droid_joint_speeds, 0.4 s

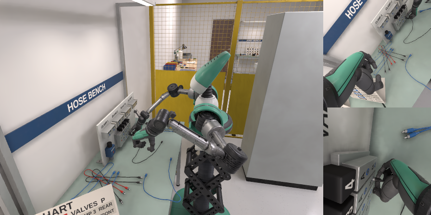R joints 91 34 -120 82 -108 33 0, 615 -111 52, 59 67 -46, -2 -55 -83, 1, tips 15 35 106, 19 56 108, 7 45 63, -10 43 56, -22 42 51. L joints 103 115 -68 111 114 -88 -23, 290 483 380, 0 0 -100, -91 42 0, 10, tips 17 -29 107, 18 -65 108, 6 -44 74, -10 -40 66, -21 -39 60. Torso joints 336. Base. Camera 81 1137 886, 18 -90 -40, -98 -20 -1

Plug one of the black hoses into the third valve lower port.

[0.01, 0.02, -0.01, 0.06, -0.07, 0.01, 0.07, 1.00, -0.003, 0.000, -0.002, 0.000, 0.000, 0.000, 0.000, 0.000, 0.000, 0.000, 0.000, 0.000, 0.000, 0.000, 0.000, 0.00, 0.01, 0.00, 0.00, 0.00, 0.00, 0.00, 0.90, 0.000, 0.000, 0.000, 0.000, 0.000, 0.000, 0.000, 0.000, 0.000, 0.000, 0.000, 0.000, 0.000, 0.000, 0.000, 0.000, 0.001, 0.000, 0.001]
